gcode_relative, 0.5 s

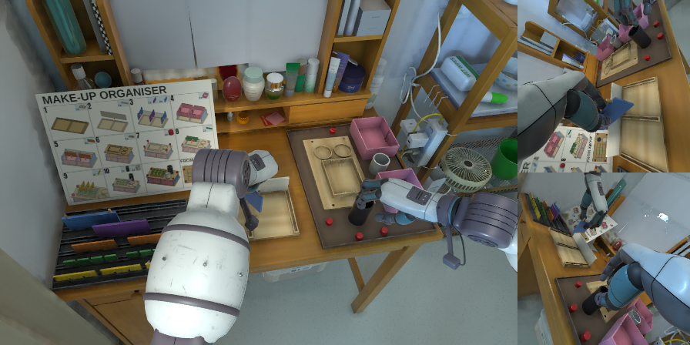R 526 -11 875, 39 7 -92, 80 48 38, 30, tips 21 32 153, 30 83 155, 6 83 154. L 682 255 909, 37 13 -92, -35 94 0, 1, tips 22 -46 153, 30 -67 155, 6 -68 154. Base. Camera 223 442 1605, 55 -26 -79, -39 -92 4

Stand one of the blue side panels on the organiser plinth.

T2 G91 G1 X-27.8 Y-77.9 Z0.1 A0.3 B0.0 C-19.8 S0.0
